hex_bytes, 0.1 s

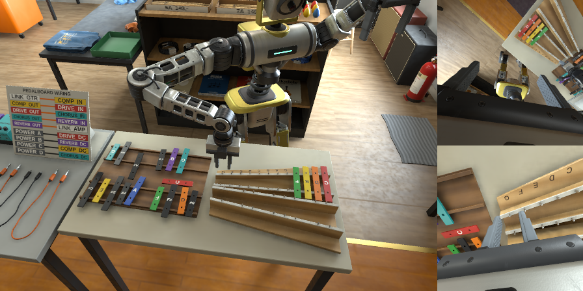R 14 767 678, 0 100 0, 99 0 -15, 32. L 437 315 750, 0 100 0, -94 0 -34, 110. Base. Camera 852, 0 70 71, 100 0 0

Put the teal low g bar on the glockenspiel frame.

8276D6802800800800B48800800800800800800000800800800
